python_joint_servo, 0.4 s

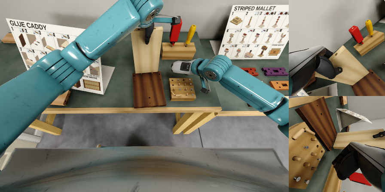R joints 37 43 -50 105 40 -43 -38, 533 -171 889, 60 -15 -79, 25 97 0, 0, tips 21 44 81, 18 48 125, 6 43 74. L joints 68 2 -56 86 19 -99 60, 564 -10 1039, 4 -1 -100, -100 -8 -4, 11, tips 16 -37 122, 21 -63 125, 4 -64 124. Torso joints 347. Base. Head 0 62. Camera 120 0 1383, 47 0 -88, 0 -100 0
right.servo_j([0.646, 0.755, -0.876, 1.838, 0.690, -0.751, -0.656])
right.gripper.move(0.000)
right.move_thumb(0.021, 0.044, 0.081)
right.move_index(0.018, 0.048, 0.125)
right.move_middle(0.006, 0.043, 0.074)
left.servo_j([1.184, 0.029, -0.977, 1.494, 0.328, -1.734, 1.044])
left.gripper.move(0.011)
left.move_thumb(0.016, -0.037, 0.122)
left.move_index(0.021, -0.063, 0.125)
left.move_middle(0.004, -0.064, 0.124)
torso.move(0.347)
base.move(0.000, 0.000, 0.000)
head.move(-0.001, 1.081)

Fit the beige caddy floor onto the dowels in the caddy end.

right.servo_j([0.647, 0.754, -0.876, 1.836, 0.691, -0.751, -0.657])
right.move_index(0.017, 0.047, 0.124)
left.servo_j([1.173, 0.031, -0.982, 1.497, 0.322, -1.727, 1.048])
left.gripper.move(0.000)
left.move_thumb(0.020, -0.073, 0.102)
left.move_index(0.020, -0.034, 0.110)
left.move_middle(0.005, -0.051, 0.119)
